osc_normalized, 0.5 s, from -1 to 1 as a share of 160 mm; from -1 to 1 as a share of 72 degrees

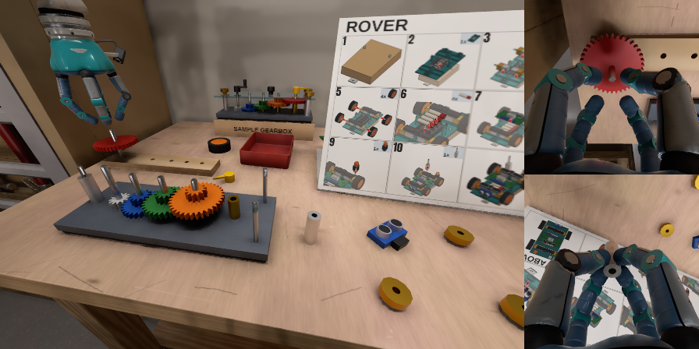R 299 -381 154, 0 0 -100, 62 78 0, 10, tips 0 -11 123, 12 0 123, 0 12 123, -12 0 123. L 577 272 106, 0 0 -100, 51 -86 0, 27, tips 0 20 123, 21 0 123, 0 -20 123, -21 0 123. Base. Head -5 31. Camera 167 -8 200, 85 -8 -52, -9 -100 0

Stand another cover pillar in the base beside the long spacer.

[0.128, 0.541, -0.001, -0.004, 0.001, 0.204, 1.00, 0.000, 0.000, 0.000, 0.000, 0.000, -0.006, 0.000, 0.000, 0.000, 0.000, 0.000, 0.000, 0.000, 0.000, 0.000, 0.000, 0.000, 0.000, 0.57, 0.000, 0.000, 0.000, 0.000, 0.000, 0.000, 0.000, 0.000, 0.000, 0.000, 0.000, 0.000, 0.000, 0.000, 0.000, 0.000, 0.000]
